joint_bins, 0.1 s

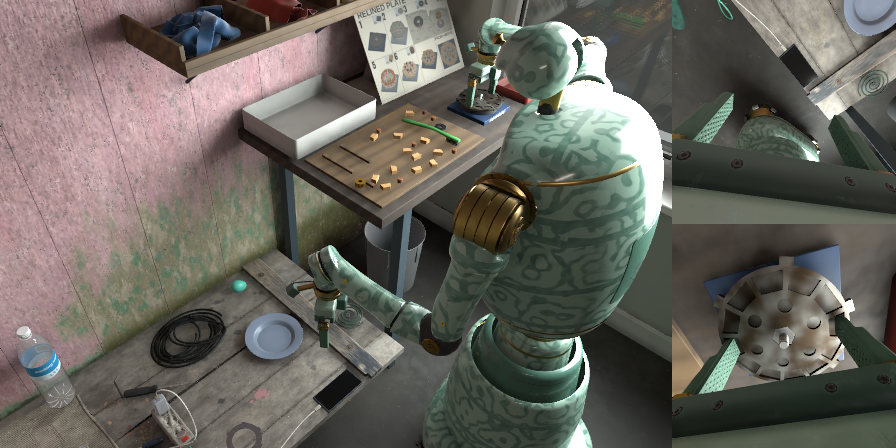R joints 96 79 -87 77 122 -104 40, 477 -577 868, 0 0 -100, -15 -99 0, 110. L joints 14 6 4 102 54 -131 73, 422 292 630, 0 0 -100, 47 -88 0, 110. Torso joints 229. Base. Camera -139 991 1746, 46 -60 -66, -80 -61 0

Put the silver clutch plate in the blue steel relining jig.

137 128 123 129 132 122 132 248 128 128 128 128 128 129 128 255 128 128 128 128
